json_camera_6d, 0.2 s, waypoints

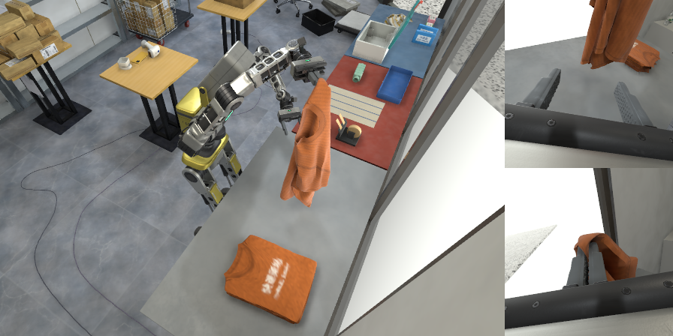R 222 -267 1003, 33 76 -57, -94 26 -20, 3. L 213 -187 1571, 24 92 -32, -97 20 -16, 77. Base. Camera 1391, 1 -60 -80
{"right": {"position": [0.222, -0.267, 1.003], "rotation": [0.008, -0.602, -0.798, -0.944, 0.258, -0.204], "gripper": 0.003}, "left": {"position": [0.213, -0.187, 1.571], "rotation": [0.087, -0.346, -0.934, -0.966, 0.199, -0.164], "gripper": 0.077}, "base": [0.000, 0.000, 0.000]}

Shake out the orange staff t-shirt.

{"right": {"position": [0.222, -0.268, 1.002], "rotation": [0.007, -0.603, -0.798, -0.945, 0.258, -0.203], "gripper": 0.005}, "left": {"position": [0.215, -0.178, 1.567], "rotation": [0.076, -0.355, -0.932, -0.973, 0.180, -0.148], "gripper": 0.077}, "base": [0.000, 0.000, 0.000]}
